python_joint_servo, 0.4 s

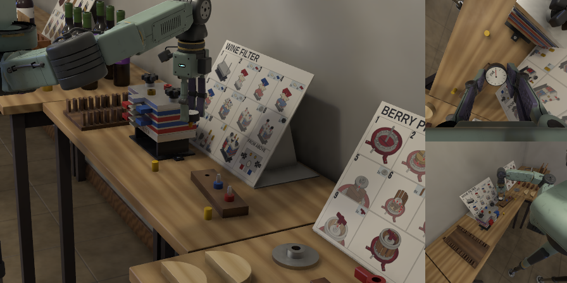R joints 59 104 -75 114 -71 98 -92, 648 7 162, 1 0 -100, 48 88 0, 42. Torso joints 592. Base. Camera 664 -1549 655, 2 94 -34, 100 -1 3
arm.servo_j([1.028, 1.817, -1.301, 1.997, -1.238, 1.705, -1.613])
arm.gripper.move(0.042)
torso.move(0.592)
base.move(0.000, 0.000, 0.000)

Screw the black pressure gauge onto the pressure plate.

arm.servo_j([0.922, 1.932, -1.152, 2.016, -1.054, 1.759, -1.428])
arm.gripper.move(0.033)
